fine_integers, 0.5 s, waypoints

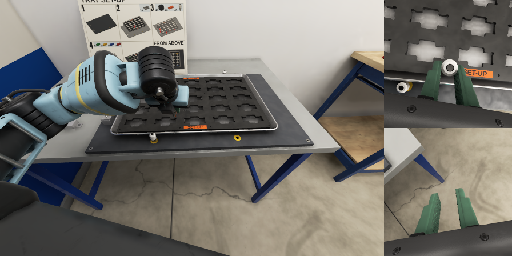R 437 -488 140, 48 -12 -87, -22 -98 1, 24. L 547 162 119, 50 8 -86, 16 -99 0, 21. Base. Camera 192 17 432, 66 15 -73, 22 -98 0
43658,-48834,14011,29548,-3249,7762,2445,54709,16215,11923,-29781,-2450,-8118,2056,0,0,0

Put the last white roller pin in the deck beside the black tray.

43644,-48832,13967,29563,-3244,7769,2445,53269,-3078,11803,-29594,-3472,-8105,1392,21,22,0
